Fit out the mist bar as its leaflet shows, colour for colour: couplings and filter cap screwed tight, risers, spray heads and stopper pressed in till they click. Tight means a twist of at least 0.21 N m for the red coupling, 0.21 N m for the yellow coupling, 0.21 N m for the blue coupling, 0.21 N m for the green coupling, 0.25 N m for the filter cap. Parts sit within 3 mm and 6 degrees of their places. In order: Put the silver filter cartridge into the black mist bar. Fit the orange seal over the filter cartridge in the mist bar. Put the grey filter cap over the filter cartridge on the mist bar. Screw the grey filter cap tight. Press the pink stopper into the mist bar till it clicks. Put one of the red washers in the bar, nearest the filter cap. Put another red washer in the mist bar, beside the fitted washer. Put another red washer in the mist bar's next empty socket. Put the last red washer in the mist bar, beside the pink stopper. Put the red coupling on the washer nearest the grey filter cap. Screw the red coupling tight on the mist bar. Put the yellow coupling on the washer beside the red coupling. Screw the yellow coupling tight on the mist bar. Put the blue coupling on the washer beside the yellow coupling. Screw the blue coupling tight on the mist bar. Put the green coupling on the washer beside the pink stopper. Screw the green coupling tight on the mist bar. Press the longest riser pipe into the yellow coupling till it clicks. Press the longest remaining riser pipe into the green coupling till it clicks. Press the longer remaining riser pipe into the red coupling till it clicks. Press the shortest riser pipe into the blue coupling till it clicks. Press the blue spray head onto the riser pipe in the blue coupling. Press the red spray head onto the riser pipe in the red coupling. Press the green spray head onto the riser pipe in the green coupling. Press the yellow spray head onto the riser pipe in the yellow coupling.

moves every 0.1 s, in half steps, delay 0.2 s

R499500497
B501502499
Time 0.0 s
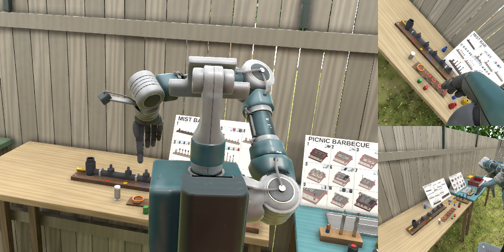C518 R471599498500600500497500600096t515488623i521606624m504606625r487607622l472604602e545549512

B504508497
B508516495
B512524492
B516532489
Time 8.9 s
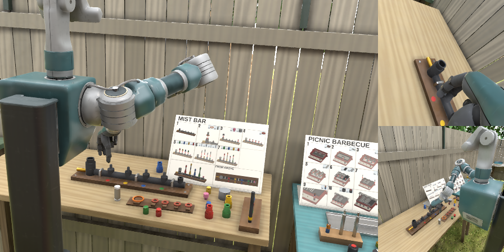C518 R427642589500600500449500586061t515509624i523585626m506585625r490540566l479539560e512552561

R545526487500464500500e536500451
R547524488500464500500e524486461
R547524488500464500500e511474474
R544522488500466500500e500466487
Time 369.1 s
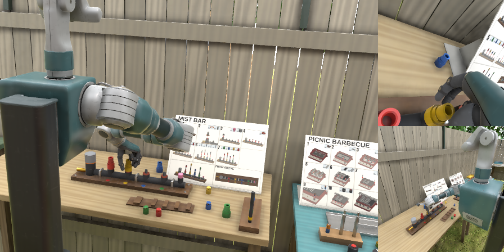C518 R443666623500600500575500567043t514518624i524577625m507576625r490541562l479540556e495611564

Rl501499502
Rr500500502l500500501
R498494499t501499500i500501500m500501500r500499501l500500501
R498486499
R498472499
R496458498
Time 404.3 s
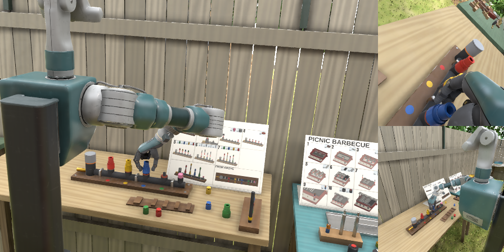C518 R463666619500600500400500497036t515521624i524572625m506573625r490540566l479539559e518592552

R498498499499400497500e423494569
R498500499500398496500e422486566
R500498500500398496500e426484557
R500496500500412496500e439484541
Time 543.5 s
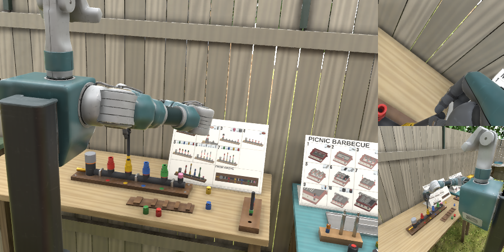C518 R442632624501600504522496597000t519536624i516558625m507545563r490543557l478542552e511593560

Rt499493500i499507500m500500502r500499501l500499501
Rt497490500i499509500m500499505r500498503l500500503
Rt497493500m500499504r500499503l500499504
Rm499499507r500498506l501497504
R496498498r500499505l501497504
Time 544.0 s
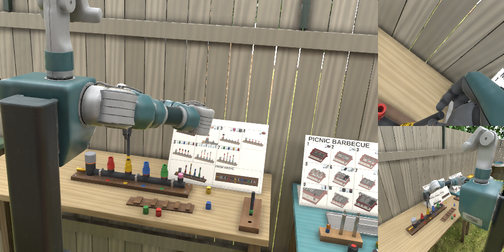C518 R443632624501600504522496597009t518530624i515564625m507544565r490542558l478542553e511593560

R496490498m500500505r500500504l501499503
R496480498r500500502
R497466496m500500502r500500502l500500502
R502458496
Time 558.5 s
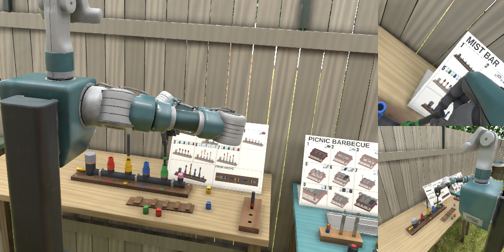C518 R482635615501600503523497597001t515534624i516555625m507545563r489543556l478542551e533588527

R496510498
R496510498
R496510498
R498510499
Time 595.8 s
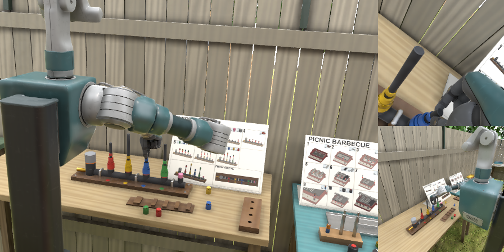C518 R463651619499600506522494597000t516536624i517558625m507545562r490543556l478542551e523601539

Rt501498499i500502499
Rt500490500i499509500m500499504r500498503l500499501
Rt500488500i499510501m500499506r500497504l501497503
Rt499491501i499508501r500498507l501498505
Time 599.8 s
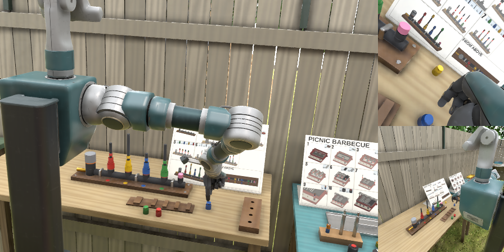C518 R527674578500600500522500598019t515523625i515571625m506544574r490540566l478539559e537576489

R498524499
R498518499
R498512499
R499506497
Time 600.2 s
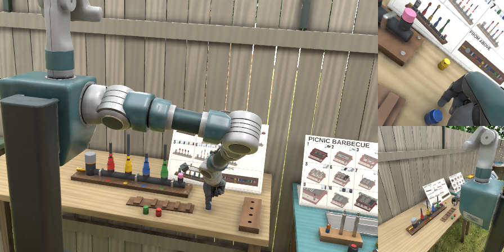C518 R528681578500600500522500597019t515523625i515571625m506544574r490540566l478539559e537580492

hold
hold
hold
Rt500506500i500495500
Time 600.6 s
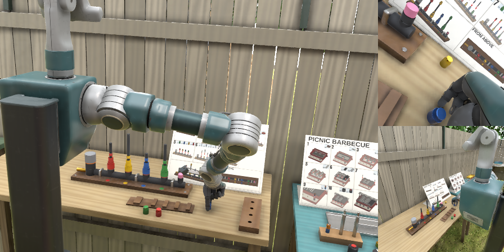C518 R528683578500600500522500597019t515523625i515571625m506544574r490540566l478539559e537581492

hold
Ri500495500
Rt500505500i500494500
Rt500504500
Rt500504500i501494500
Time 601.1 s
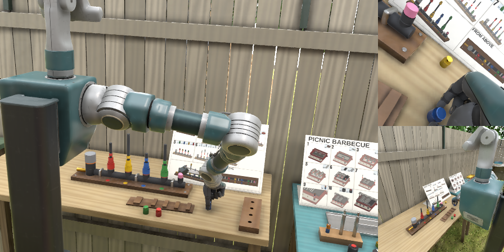C518 R528683578500600500522500597011t515528625i515566626m506544574r490540566l478539559e537581492

Rt500505498i501494498
Rt501516495i503484494m500500497r500500498l501500498
Rt502526490i504475489r500500497
Rt503528489i504474489m500500497l501501497
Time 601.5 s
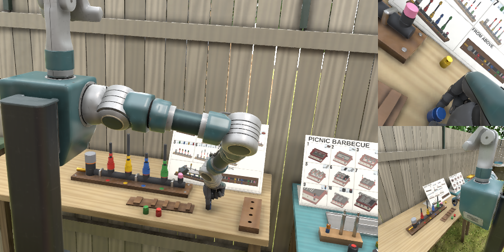C518 R528683578500600500522500597008t515530625i516563626m506544574r490540566l478539559e537581492

Rt504529488m500500497r500500497
Rt504528489m500500497r500500497l501500498
Ri501474488m500500497l500500498
Rt506526490i500473488m500500497r500500497l500500498
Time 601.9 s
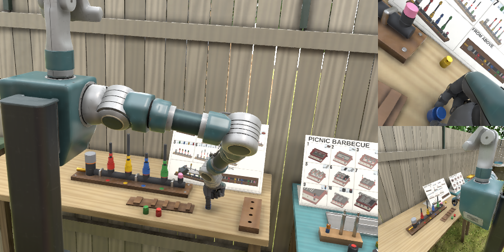C518 R528683578500600500522500597005t514532624i520562625m506544570r490540562l479540556e537581492

hold
R496496498t508526489m500500497r500501497l500501498
R496490500
R497480501t507527489i504474489m500500497r500501498l500501498
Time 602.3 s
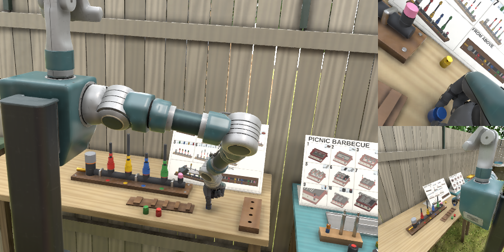C518 R528683578500600500522500597006t513532624i517562625m506544567r490540560l479540554e537581492

R498472499
R496460498
R495450497t501527489i505474489m500501498r500501499l500501499
R491442500
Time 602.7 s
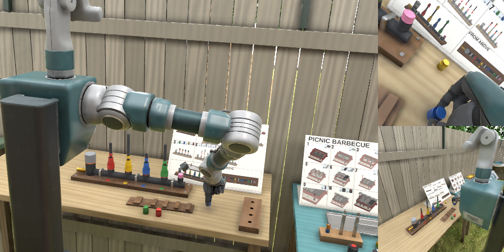C518 R528678578500600500522500597006t519532624i515562625m506544564r490541557l478541552e537579491

R488436501
R478436504r500501499
R462438510
R444450514
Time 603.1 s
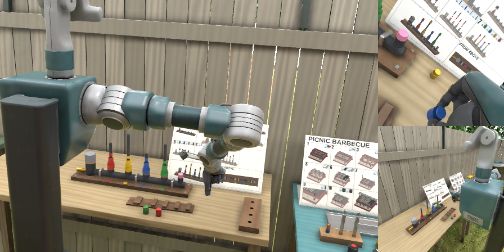C518 R526666578501600501522499597006t519532624i515562625m506545562r490542557l478542551e537574487

R432460519
R420468520t500526489
R413470521
R410472522
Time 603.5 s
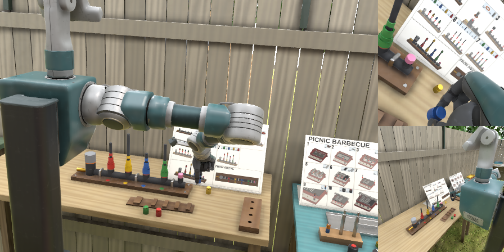C518 R515656582500600501522499597006t518532624i515562625m506545562r490543556l478542551e537573487

R410472524e503528551
R410472522
R412470523
R412474519
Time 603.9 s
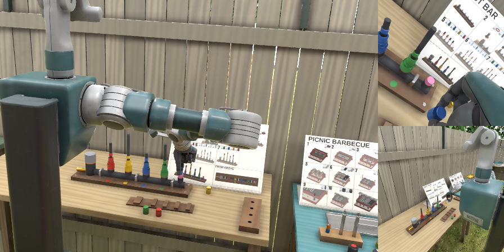C518 R497651587500600501522499597006t517532624i516562625m506545562r490543556l478542551e538579496

R411472520
R411472520
R410472522t500526490i505473488
R416474525e473528589
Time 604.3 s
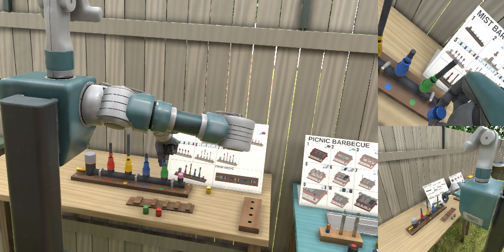C518 R479645591500600501522499597006t517532624i516562625m506545562r490543556l478542551e536587510

R427476530
R444480539
R463486546
R483492552
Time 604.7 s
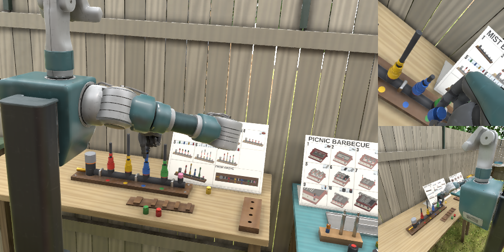C518 R463640597500600500522499597006t515532624i515562625m506545562r490543556l478542551e530593529

R498496557
R507498557
R510500552
R510502543
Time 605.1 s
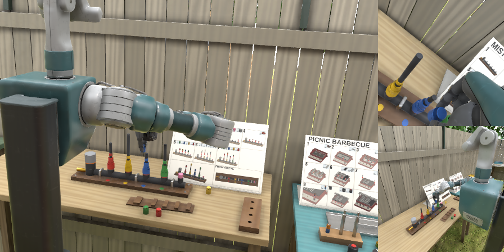C518 R460639609500600500522500597006t515532624i515562625m506545562r490543556l478542551e525595539

R506506532e497496510
R503512521
R501516512
R500518504
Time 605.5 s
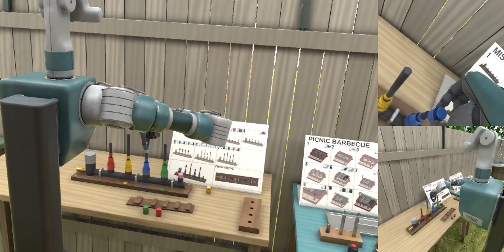C518 R463640617500600500522500597006t515532624i515562625m506545562r490543556l478542551e524595542

R497514501
R497508501
hold
hold
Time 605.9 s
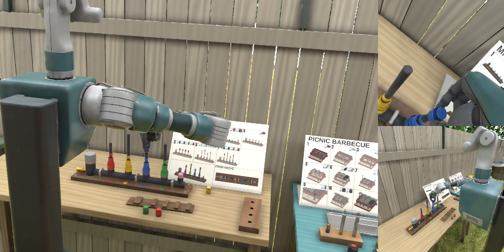C518 R463643619500600500522500597006t515532624i515562625m506545562r490543556l478542551e523596543

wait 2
R498500499497500501500
R498504499t504527489
R497506501497500501500
R496508498
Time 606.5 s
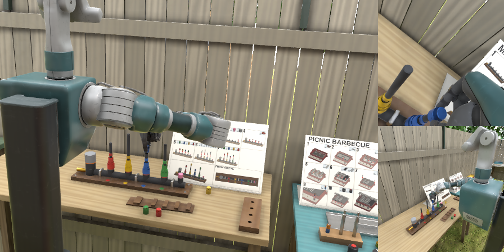C518 R463643619500600499522501597006t515532624i515562625m506545562r490543556l478542551e523596543

R498508499
R498508499
R498508499
R498508499
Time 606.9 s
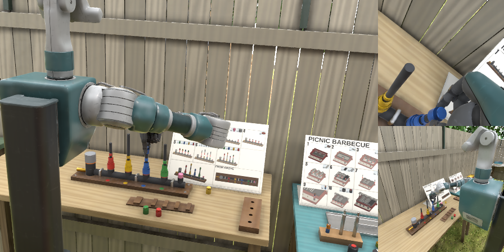C518 R463645619499600498522502597006t515532624i515562625m506545562r490543556l478542551e523597543

R498510499
R496510498
R496508498
hold
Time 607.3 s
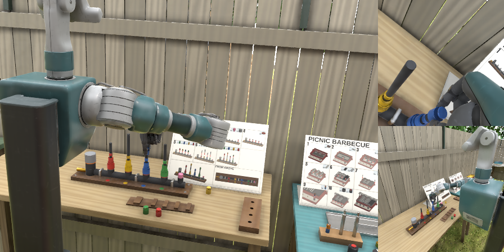C518 R463647619500600498522502597006t515532624i515561625m506545562r490543556l478542551e523598543

R498506499
hold
hold
hold
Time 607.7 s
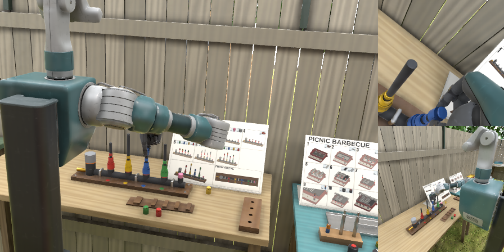C518 R463647619500600499522501597006t515532624i515561625m506545562r490543556l478542551e522598543

R496506498
hold
R497508496
hold
R497510496
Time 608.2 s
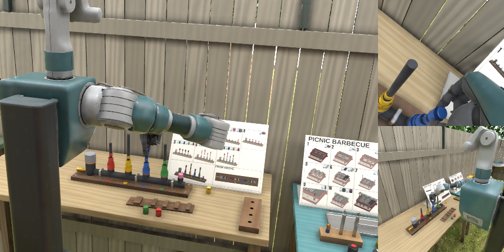C518 R463647619500600499522501597006t515532624i515561625m506545562r490543556l478542551e522598543

hold
R497510496
R497510496
hold
hold
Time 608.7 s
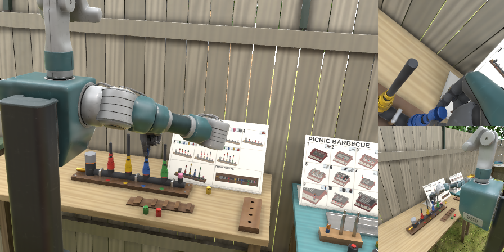C518 R463648619500600499522501597006t515532624i515561625m506545562r490543556l478542551e522598543

hold
R497508496
hold
R497510496
R497510496
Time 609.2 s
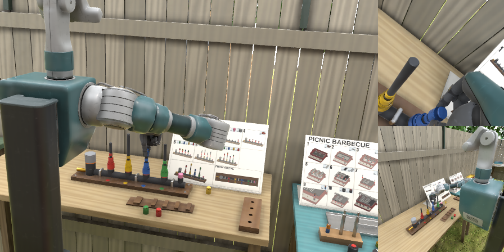C518 R463648619499600499522501597006t515532624i515561625m506545562r490543556l478542551e522599543

R497512496
R497512496
R497512496
hold
R497514496
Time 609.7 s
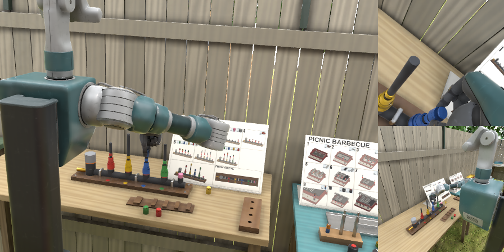C518 R463649619499600499522501597006t515532624i515561625m506545562r490543556l478542551e522599542

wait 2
R497510496
R497508496
R496504496
R496500496
R496498496
R497494496
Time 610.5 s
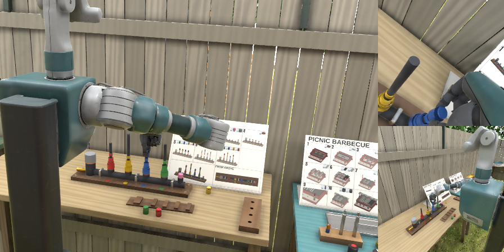C518 R463649619500600499522501597006t515532624i515561625m506545562r490543556l478542551e522599542

R497492496
hold
hold
Rt501514496i502486496
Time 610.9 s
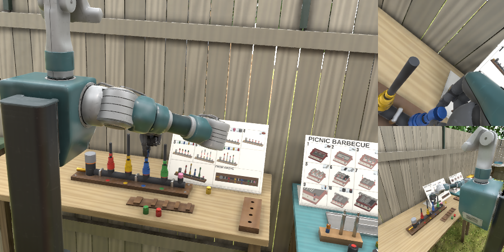C518 R463648619500600498522502597006t516532624i515561625m506545562r490543556l478542551e522599542

Rt499500500i500499500
R496494498t500499500i500501500
Rt500498500
Rt500498499i500501499
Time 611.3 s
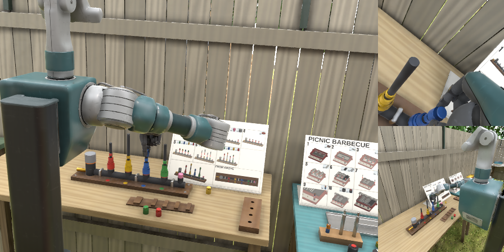C518 R463648619500600498522502597007t515532624i515563626m506545562r490543556l478542551e522599542

Rt500498499i500501499
Rt500493500i500507500m500499504r500500503l500498503
Ri500507500r500499504l500499503
Ri500505500m500498508r500498507l501498506
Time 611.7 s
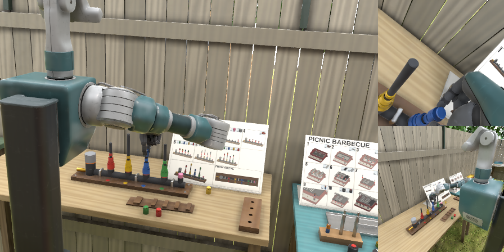C518 R463647619500600498522502597011t515529624i515565625m506545562r490543556l478542551e522598543

Ri500501500m500499507l500500504
R497494496i500499500m500500506r500501504l500500503
R497486496m500500502r500500502l500500502
R496474498m500500502r500499503l501499503
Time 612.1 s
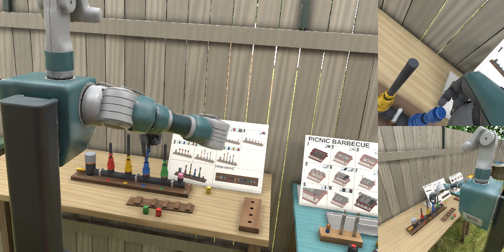C518 R463647619500600498522502597019t515523624i515572625m506543570r490541562l478540556e522598543

R496462498m500500502
R494454490e507476504
R492454476e510474498
R487466455
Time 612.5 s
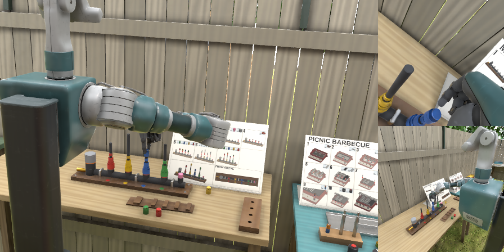C518 R463643619500600499522502597019t515523624i515571625m506543573r490540566l479539559e523597543

R482484433501500498500
R482500419503500499500
R487510415
R497520418500494500500
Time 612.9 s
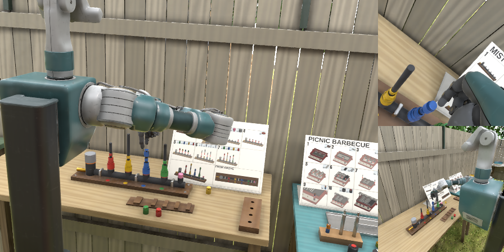C518 R461636610500600499522501597019t515523624i515571625m506543574r490540566l479539560e525594541

R506528425500480500500
R518534428500470500500
R530542432500466500500
R535546435500466500500
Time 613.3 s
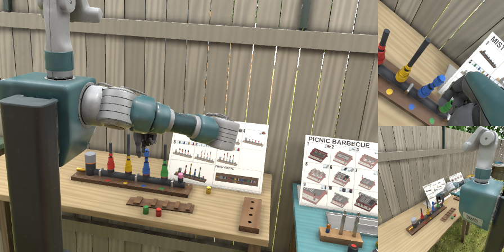C518 R460640594500600500516500599019t515523624i515571625m506543574r490540566l479539560e530594530

R537546436500466500500
R537546436500466500500
R537546436500466500500
R536546437500466500500
